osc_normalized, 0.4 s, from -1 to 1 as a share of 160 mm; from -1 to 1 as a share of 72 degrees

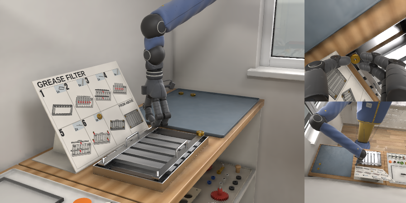R 728 -41 47, 0 0 -100, -86 51 0, 22, tips 0 -23 158, 15 22 160, -15 21 160. Base. Camera 56 973 488, 54 -80 -28, -83 -56 -1

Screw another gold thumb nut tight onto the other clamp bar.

[-0.003, -0.001, 0.001, -0.002, 0.002, 0.603, 0.71, 0.000, 0.000, 0.000, 0.000, 0.000, 0.000, 0.000, 0.000, 0.000, 0.000, 0.000, 0.000]
